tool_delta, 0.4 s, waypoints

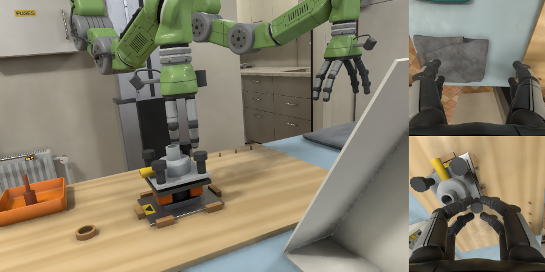R -53 157 586, 0 100 0, -8 0 100, 10, tips 19 -13 146, 18 13 147, -18 13 147, -18 -13 147. L 366 127 836, 0 100 0, -91 0 -41, 126, tips 18 74 147, 18 -74 147, -18 -74 147, -18 74 147. Base. Camera 280, -2 25 97, 100 9 0

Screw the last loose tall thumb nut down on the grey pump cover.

R501500499500500390501t500500500i500500500m500500500r500500500 L500500500500500500500
